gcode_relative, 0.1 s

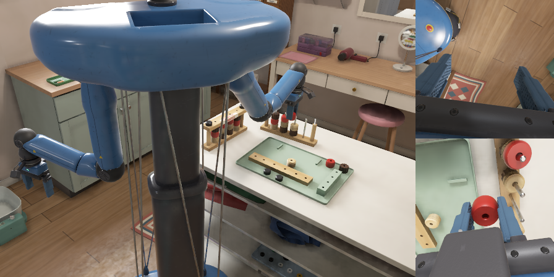R 402 -649 954, 0 0 -100, 64 -77 0, 38. L 220 472 864, 0 0 -100, 64 77 0, 94. Base. Camera -1007 152 1768, 82 -23 -52, -26 -97 2

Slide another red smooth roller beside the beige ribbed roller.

T1 G91 G1 X5.0 Y-6.6 Z-0.2 A0.0 B0.0 C0.0 S27.8
